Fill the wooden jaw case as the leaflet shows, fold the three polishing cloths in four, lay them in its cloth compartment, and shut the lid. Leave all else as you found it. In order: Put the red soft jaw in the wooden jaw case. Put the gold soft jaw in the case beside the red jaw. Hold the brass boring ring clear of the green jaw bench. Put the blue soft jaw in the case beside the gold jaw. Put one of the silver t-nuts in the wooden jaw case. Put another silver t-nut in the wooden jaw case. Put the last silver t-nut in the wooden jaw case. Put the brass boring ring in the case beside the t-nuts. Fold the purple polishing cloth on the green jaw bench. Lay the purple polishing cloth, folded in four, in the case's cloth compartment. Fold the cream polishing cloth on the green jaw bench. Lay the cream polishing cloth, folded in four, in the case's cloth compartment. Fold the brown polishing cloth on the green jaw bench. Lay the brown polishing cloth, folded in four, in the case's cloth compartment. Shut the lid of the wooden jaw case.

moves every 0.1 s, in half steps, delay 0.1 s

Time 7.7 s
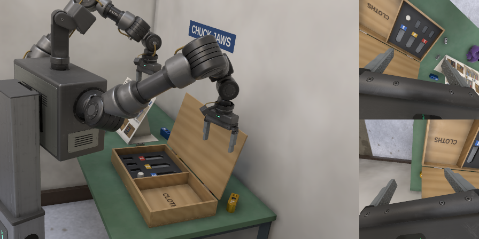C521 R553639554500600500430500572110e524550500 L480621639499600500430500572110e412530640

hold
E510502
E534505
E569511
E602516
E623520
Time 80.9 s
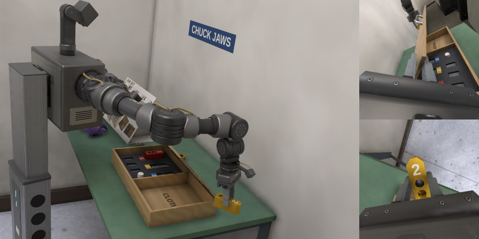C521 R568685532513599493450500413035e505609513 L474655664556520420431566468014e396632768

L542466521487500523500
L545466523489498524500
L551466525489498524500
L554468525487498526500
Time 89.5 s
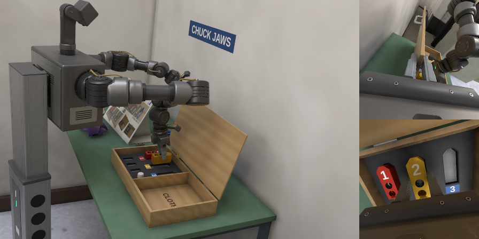C521 R505703646516598507542500409035e532606603 L527643689535525410413474459013e433615743

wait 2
R498504499
R498510499
R498516496
R500518497
R498518499
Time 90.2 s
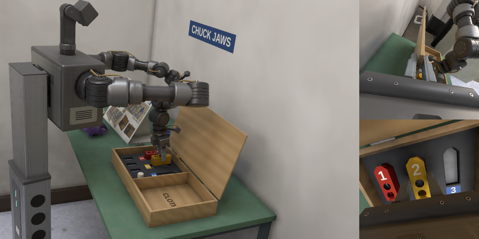C521 R505705645516598507542500409035e532608603 L527643689535525410413474459013e433615743

R500518500
R498516499
R500514500
R500512500
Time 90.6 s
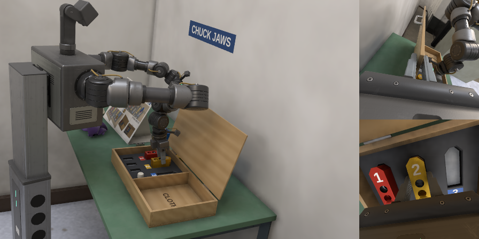C521 R505709645516598507542500409035e532611603 L527643689535525410413474459013e433615743

R500508500
hold
hold
R500502500500500500514
hold
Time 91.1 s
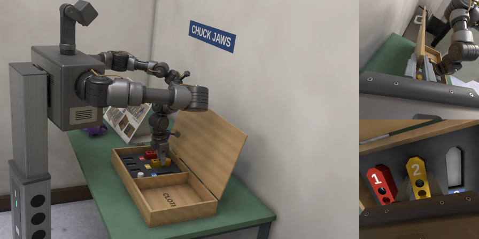C521 R505710645516598507542500409035e532613603 L527643689535525410413474459013e433615743

hold
hold
hold
hold
R500492500
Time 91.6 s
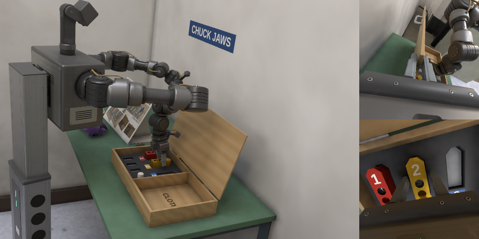C521 R505711645516599507542500409049e532613603 L527643689535525410413474459013e433615743

R500484500
R500468500
R498456499
R500438500
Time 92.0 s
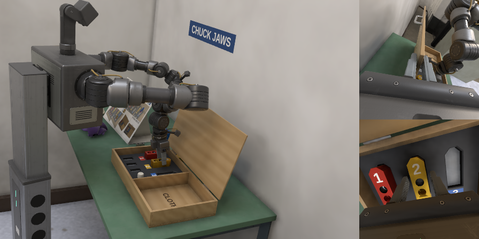C521 R505708645516598507542500409049e532611603 L527643689535525410413474459013e433615743

R500426503501500498500e495430503
R503414505501500496500e491404505
R503408505502500494500e484396508
R507402508503500492500e480398500
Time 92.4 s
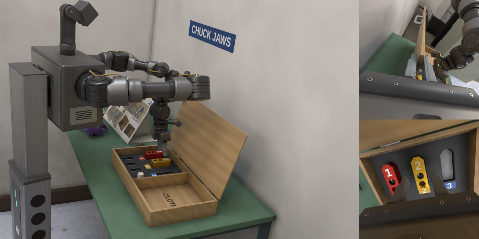C521 R505693646517598508542500409049e530594603 L527643689535525410413474459013e433615743

R508398509505500491500e472390496
R511396511504500488500e468386492
R514394511503500490500e467396484
R519396512503500492500e469414471
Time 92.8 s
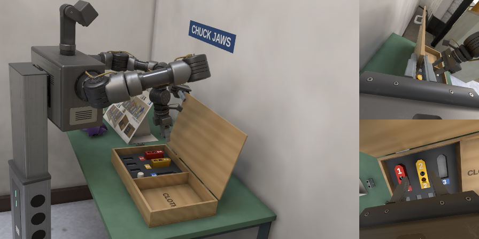C521 R507676647523597511542500409049e527578602 L527643689535525410413474459013e433615743

R524398514503500492500
R532400518
R535402517501500496500e473442461
R539402518501500496500e463430460
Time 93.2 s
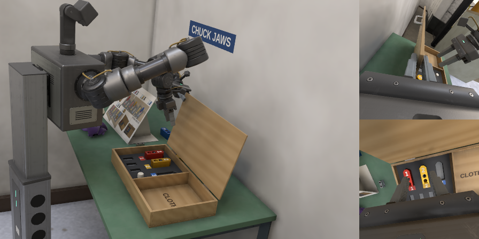C521 R511657650528595513542500409049e521564596 L527643689535525410413474459013e433615743

R539402518e459432465
R539402518502500497500e464444469
R538404520502500497500e471458475
R535416517e475466483
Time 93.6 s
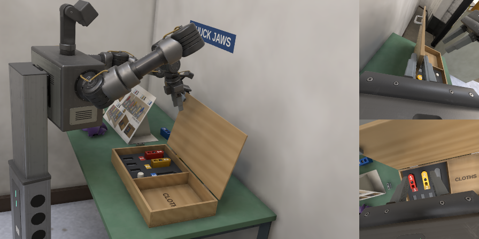C521 R518639653529595514542500409049e515552589 L527643689535525410413474459013e433615743

R530430514500500497500e476472491
R523448510e478476495
R515464507e481480498
R506480505501500498500e487486497
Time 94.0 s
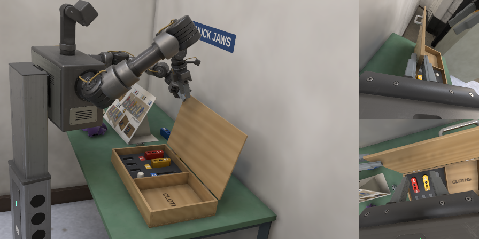C521 R524625656531594514542500409049e510546587 L527643689535525410413474459013e433615743

hold
hold
hold
hold
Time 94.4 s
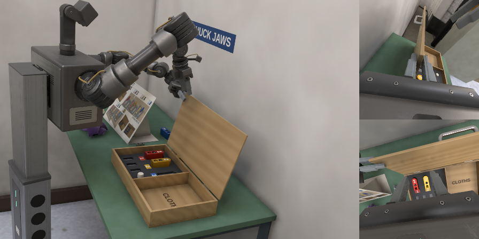C521 R525623656531594515542500409049e508544587 L527643689535525410413474459013e433615744

hold
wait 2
R500502500
hold
hold
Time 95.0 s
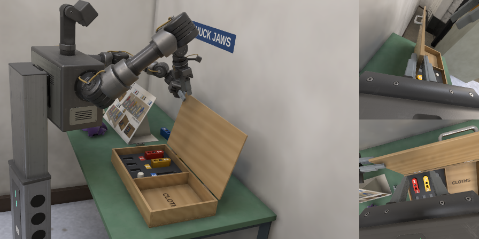C521 R525623656531594515542500409049e508544587 L527643689535525410413474459013e433615744

hold
L489496494501500496500
L479494488505502491500
L467492484507500485500
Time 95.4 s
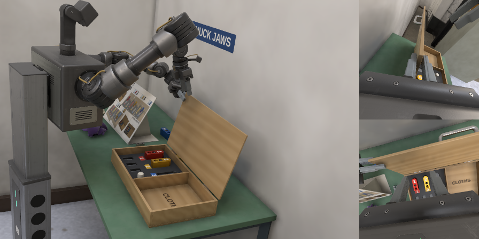C521 R525623657531594515542500409049e509545587 L526642688536525410412475459013e432615744

R498498499 L461490482508500483500
L455490480509500479500
L452490477510502477500
L447494476511500476500
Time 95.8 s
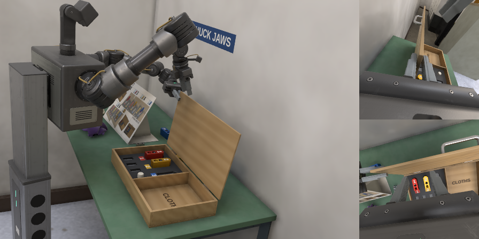C521 R525623656531594515542500409049e509545586 L519641685538526411410488458013e425616751

L444496474511500476500
L440498473511500476500
L438500472513502474500
L435504472512500471500
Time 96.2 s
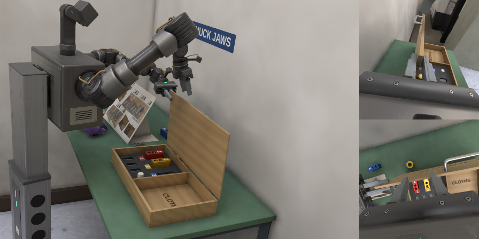C521 R525623656531594515542500409049e509545586 L509640680542526413410505457013e417616759

L434508471513500470500
L434514471514500470500
L435516469514502470500
L437522471514502473500
